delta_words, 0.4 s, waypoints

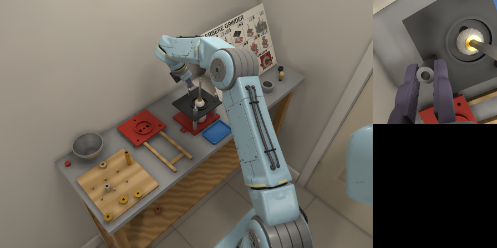R 15 736 874, 37 91 20, 47 0 -88, 16. Base. Camera 1705, 0 74 67, 100 0 0

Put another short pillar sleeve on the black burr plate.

R down 6 close 16 B500500500
